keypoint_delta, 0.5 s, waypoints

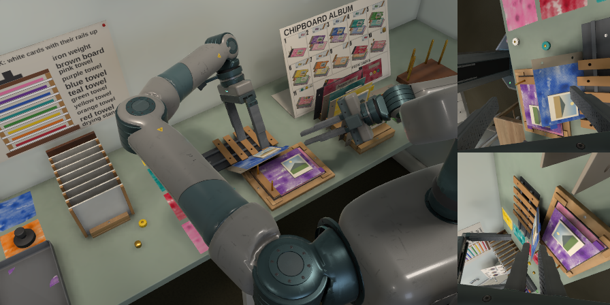R 163 849 834, -86 50 6, 38 73 -57, 16. L 7 825 812, 26 85 -45, -43 52 74, 128. Camera 966, -5 73 68, 100 7 0

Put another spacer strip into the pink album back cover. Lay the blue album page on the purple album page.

R430557492489475492485479494 L499501500500501499500501499
